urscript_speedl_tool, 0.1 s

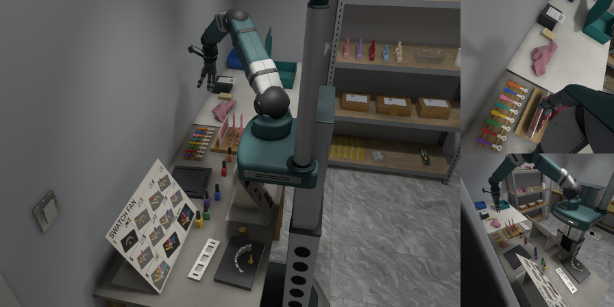R -146 845 1660, -32 83 -46, 37 56 74, 96, tips 15 -12 123, 21 106 124, 4 106 125. Base. Camera 1193, -2 60 80, 100 3 0

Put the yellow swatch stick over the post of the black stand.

speedl(in_tool([0.000, 0.000, 0.000, 0.00, 0.00, 0.00]), a=5)
rq_move(44)
set_thumb([0.000, 0.000, 0.000])
set_index([-0.017, 0.000, 0.000])
set_middle([0.005, -0.244, -0.183])
set_base([0.000, 0.000, 0.00])
